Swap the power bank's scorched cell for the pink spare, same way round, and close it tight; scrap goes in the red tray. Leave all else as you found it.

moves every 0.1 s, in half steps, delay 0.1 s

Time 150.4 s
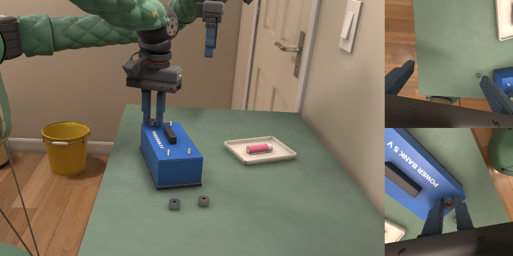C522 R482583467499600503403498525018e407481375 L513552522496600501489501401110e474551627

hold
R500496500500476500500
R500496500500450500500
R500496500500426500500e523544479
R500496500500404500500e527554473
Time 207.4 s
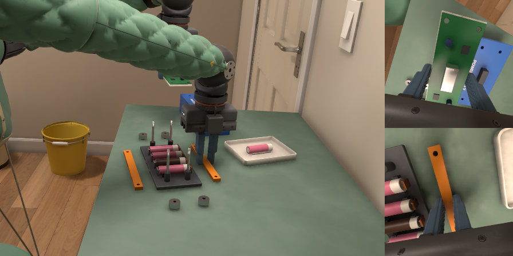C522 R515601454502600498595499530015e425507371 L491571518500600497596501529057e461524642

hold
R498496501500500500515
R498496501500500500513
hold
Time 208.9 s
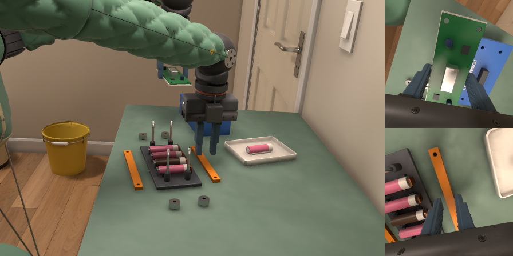C522 R514594453502600498598499521021e424504371 L491571518500600497596501529057e461524642

R498470501500536500500
R494470501500538500500
R490472498500538500500
R487474496500538500500e499492503
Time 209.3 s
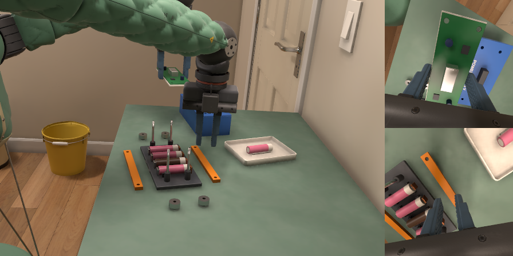C522 R514589453501600497600498494021e422499373 L491571518500600497596501529057e461524642

R483480493500538500500
R479486488500538500500
R476490488500536500500
R473492487500536500500
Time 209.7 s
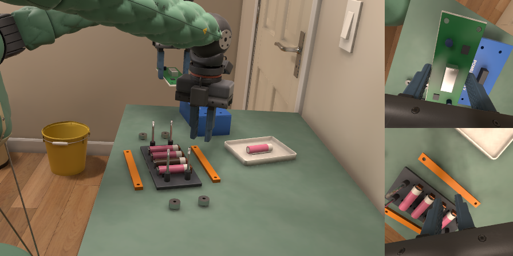C522 R509585451501600497594498466021e418495372 L491571518500600497596501529057e461524642

R473494487500538500500
R474494488500538500500
R474496488500538500500
R474496488500538500500e495512487
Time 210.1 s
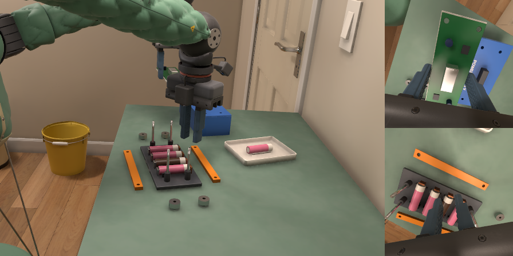C522 R503585448500600497580498441021e413491370 L491571518500600497596501529057e461524642

R472498489498536501500e499530476
R473502487500536500500e497522481
R476504488500538500500e494504492
R475504490500538500500e497496499
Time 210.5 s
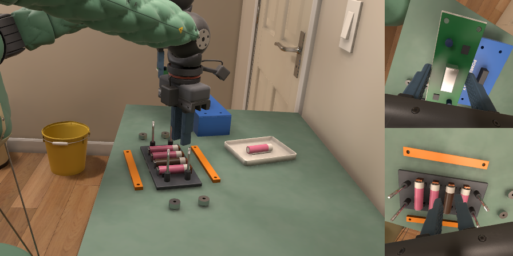C522 R498585445499600497561498421021e408493365 L491571518500600497596501529057e461524642

R479510493500538500500e501498502
R484514495500536500500
R489520496500530500500
R495522498500522500500
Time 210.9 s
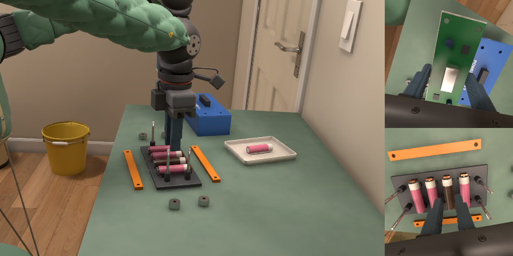C522 R493588443499600498537498407021e405491364 L491571518500600497596501529057e461524642

R498518501
R499512503500504500500
R499506503
hold
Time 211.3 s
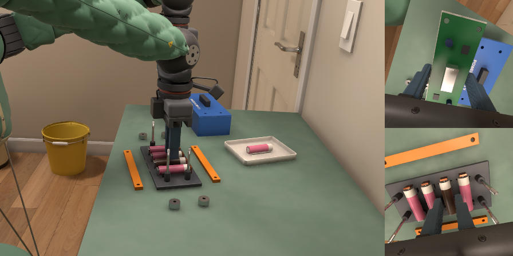C522 R493592443498600498529498404021e406491365 L491571518500600497596501529057e461524642

hold
hold
R496500502
R496506502
R496506502
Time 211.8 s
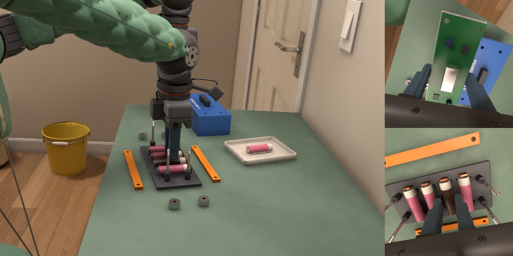C522 R493593443498600498529498404021e407491365 L491571518500600497596501529057e461524642

R498504501
R498504501
R498508501
R498508501
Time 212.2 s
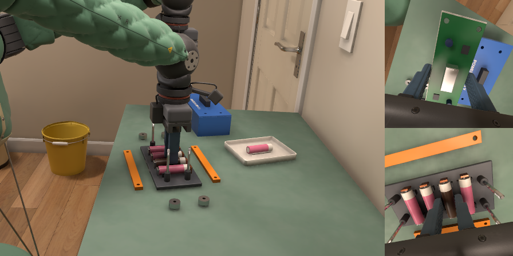C522 R493595443498600498529498404021e407492365 L491571518500600497596501529057e461524642

R498508501
R498506501
R498504501
hold
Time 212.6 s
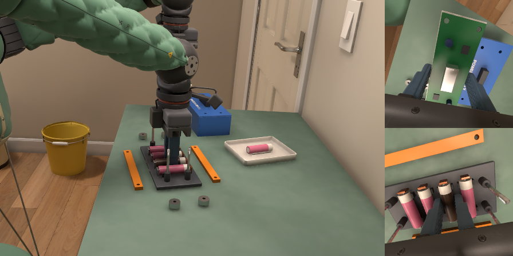C522 R493597443498600498529498404021e408493365 L491571518500600497596501529057e461524642

hold
hold
R498496501500500500479
hold
hold
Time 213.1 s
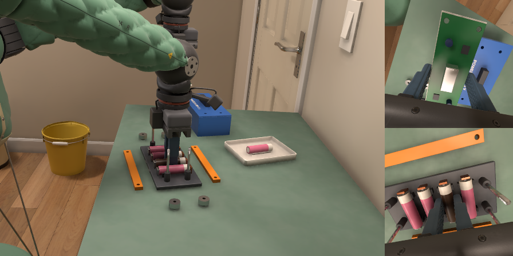C522 R493598443498600498529498404017e408493365 L491571518500600497596501529057e461524642

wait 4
R496494502
R496492502
R498490501
R498490501
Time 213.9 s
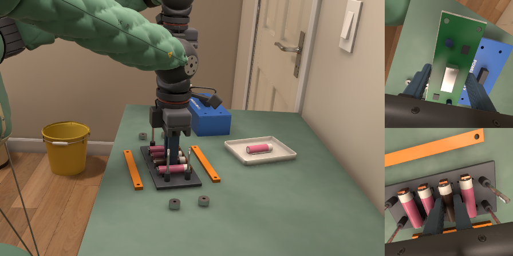C522 R493597443498600498529498404017e408493365 L491571518500600497596501529057e461524642

hold
hold
R498496501
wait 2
R498490501
R498482501
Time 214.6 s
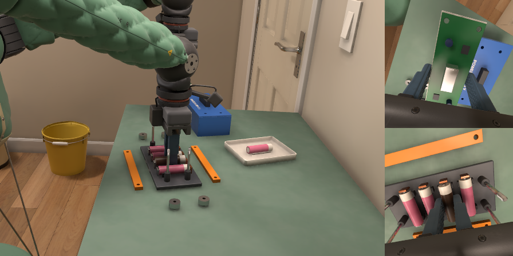C522 R493596443498600498529498404017e408492365 L491571518500600497596501529057e461524642

R498478501
R498480501
hold
R496494502
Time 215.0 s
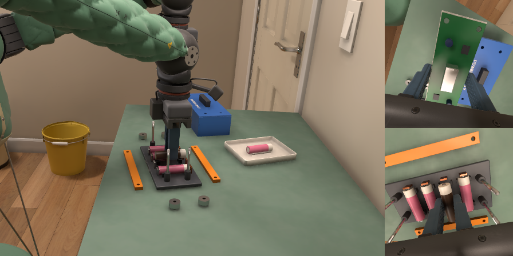C522 R493592443499600498529498404017e406491365 L491571518500600497596501529057e461524642

hold
hold
R498470501
R498442501
R498438501
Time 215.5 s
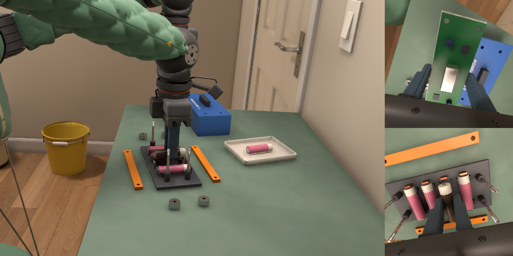C522 R493591443498600498529498404017e406490365 L491571518500600497596501529057e461524642

R501446497
R509444487e500500500
R517440471498498501500e498504496
R529458452497496499500
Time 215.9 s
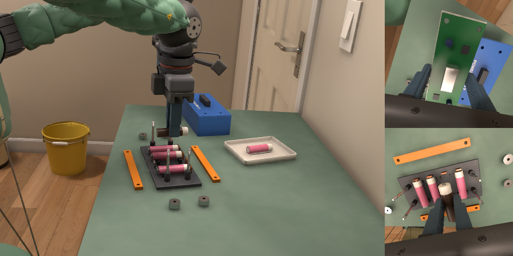C522 R494577441498600498530498405017e401487364 L491571518500600497596501529057e461524642

R541480435494492496500
R545494428492490493500
R541498430489488492500
R541498430489488492500
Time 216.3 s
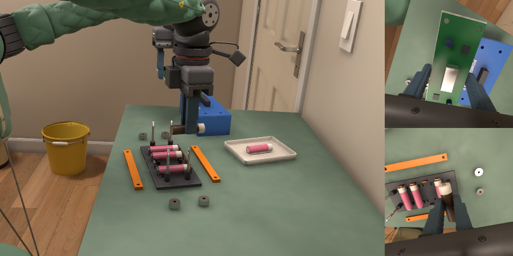C522 R502573429501600495534495406017e400489362 L491571518500600497596501529057e461524642

R541498430489488492500
R540498428489486492500
R542498427489486492500
R544498427489486492500
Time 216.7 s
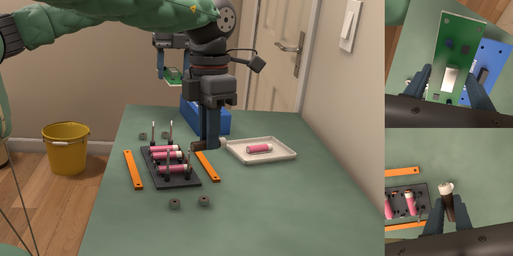C522 R513573411508599487544485412017e399492359 L491571518500600497596501529057e461524642

R542498427489488492500
R542500427489488492500
R542500427491486491500e519528493
R542498427489486492500e519530493
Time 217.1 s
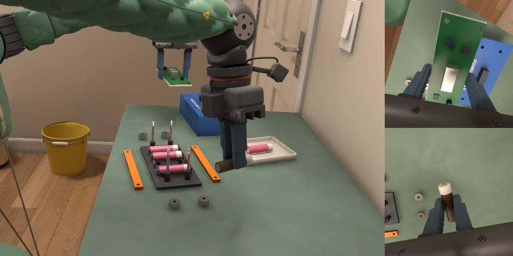C522 R522574397514597482550477417017e400494358 L491571518500600497596501529057e461524642

R541498426489488492500
R541498426489488492500
R541496426491486491500
R540496424491486491500
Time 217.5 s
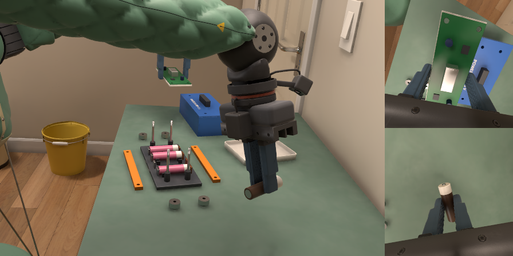C522 R532574380521595477557469424017e400499355 L491571518500600497596501529057e461524642

R539500427489488492500
R539500427489488492500
R540498428489486492500
R541500430489486492500
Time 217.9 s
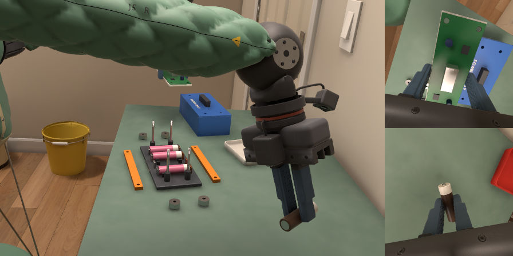C522 R541575364529592473562461432017e402503354 L491571518500600497596501529057e461524642

R541502430489488492500
R541498430490488489500
R542498427490486489500
R541496430489486492500
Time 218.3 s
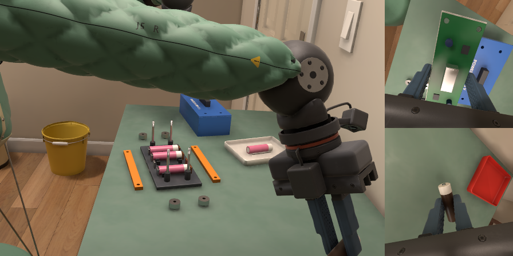C522 R551576348537588470566452442017e405508353 L491571518500600497596501529057e461524642

R540498433489488492500
R542498432489488492500
R544502431489486492500
R542504432491488491500
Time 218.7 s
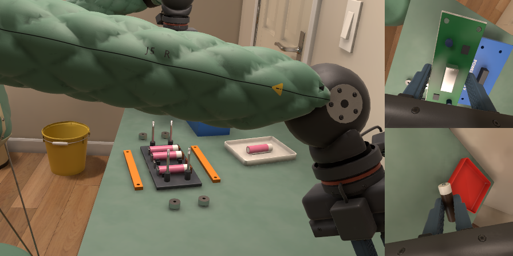C522 R562576330545583467569444454017e411515354 L491571518500600497596501529057e461524642

R541508435494492492500
R540516442496496496500
R539526449
R531532464e569540544
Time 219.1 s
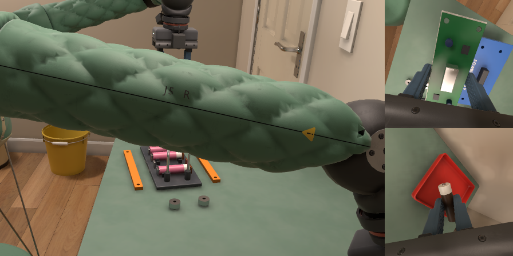C522 R570579318550580467569440460017e417521356 L491571518500600497596501529057e461524642

R518530482e558518545
R505510497499500498500e540512531
Re530520519
R496494502
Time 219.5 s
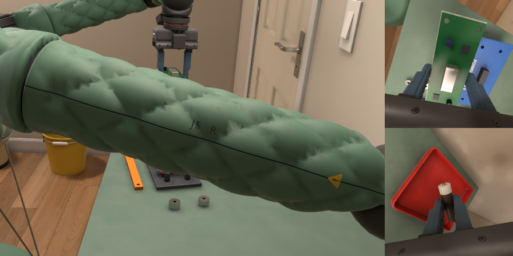C522 R576586312550580467569440460017e424524361 L491571518500600497596501529057e461524642

R496498502
R497500504
R499504503e527520518
R501512502e534520523
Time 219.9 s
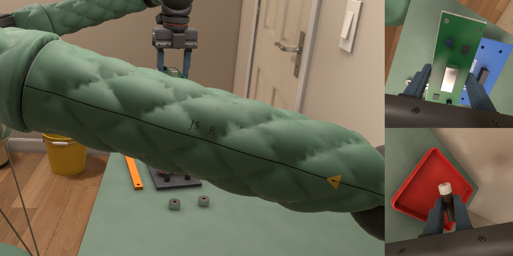C522 R575586312550580467569440460017e424524361 L491571518500600497596501529057e461524642

R502522499e539520529
R503528496e545520536
R501524497e541520533
R501514502e536522527
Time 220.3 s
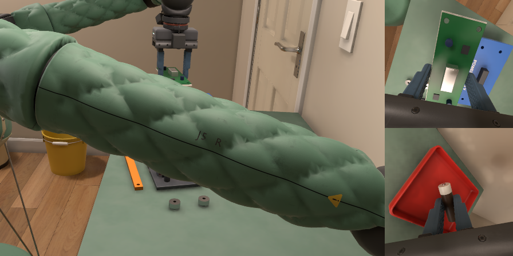C522 R577592311550580467569440460017e428523365 L491571518500600497596501529057e461524642

R496508502e530524520
R495504503e527526518
R496502502e526528516
R499502503e525528514
